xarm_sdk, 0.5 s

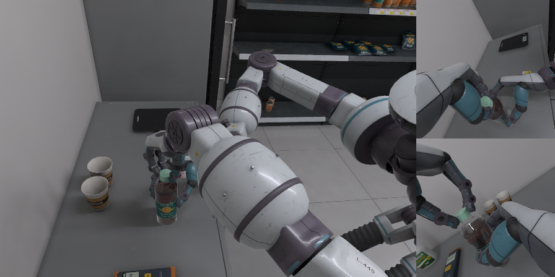R 816 -56 972, 46 78 -43, 86 -50 1, 59, tips 22 19 153, 30 97 155, 6 98 154. L 818 -55 1074, 0 1 -100, -62 79 0, 24, tips 22 -32 153, 30 -77 154, 6 -76 154. Camera 815 488 1618, -15 -77 -62, -99 13 7
right.set_servo_cartesian([815.6, -56.0, 972.2, 178.9, -64.8, 60.7])
right.set_gripper_position(418)
right.move_thumb(22.0, 18.7, 153.2)
right.move_index(29.7, 97.2, 154.7)
right.move_middle(5.9, 98.1, 154.3)
left.set_servo_cartesian([818.2, -54.7, 1073.7, 179.9, 0.4, -142.0])
left.set_gripper_position(172)
left.move_thumb(22.3, -32.1, 152.8)
left.move_index(30.0, -76.9, 154.3)
left.move_middle(5.5, -76.3, 154.4)

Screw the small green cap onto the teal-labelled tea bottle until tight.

right.set_servo_cartesian([815.5, -55.8, 972.4, 179.2, -64.9, 60.5])
right.set_gripper_position(314)
right.move_thumb(24.8, 50.3, 147.1)
right.move_index(29.3, 76.7, 150.8)
right.move_middle(6.2, 86.6, 152.2)
left.set_servo_cartesian([816.3, -52.2, 1073.5, 179.9, -0.1, -186.2])
left.set_gripper_position(53)
left.move_thumb(23.4, -61.5, 144.0)
left.move_index(29.4, -58.5, 147.5)
left.move_middle(6.3, -65.2, 149.6)
